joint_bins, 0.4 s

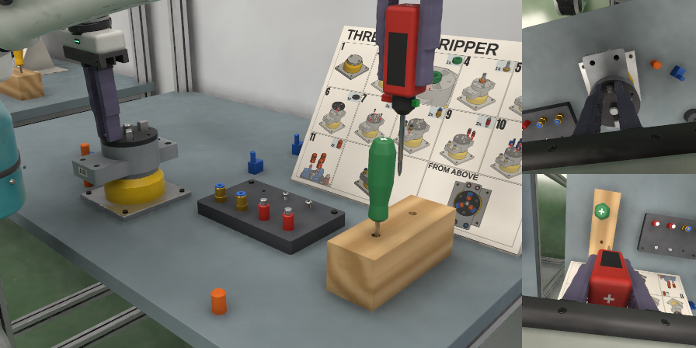R joints 105 37 -85 60 93 -108 10, 568 -314 257, 0 -1 -100, -25 97 -1, 42. L joints 91 27 -83 131 93 -96 115, 294 73 132, 6 1 -100, -19 98 0, 20. Torso joints 379. Base. Camera 53 -853 414, 46 81 -37, 86 -50 -3

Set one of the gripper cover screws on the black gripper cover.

128 128 128 128 128 128 128 63 129 128 129 128 130 127 128 33 128 128 128 128
